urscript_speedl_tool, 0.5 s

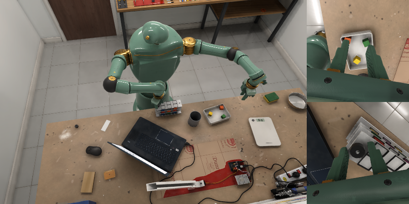R 35 1155 693, 0 100 0, 53 0 85, 34. L 603 1056 703, 0 100 0, -5 0 -100, 31. Base. Camera 2036, 0 85 53, 100 0 0

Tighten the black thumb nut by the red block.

speedl(in_tool([0.001, 0.000, -0.001, 0.00, 0.00, 0.23]), a=5) # right
rq_move(254) # right
speedl(in_tool([0.000, 0.000, 0.000, 0.00, 0.00, 0.00]), a=5) # left
rq_move(184) # left
set_base([0.000, 0.000, 0.000])
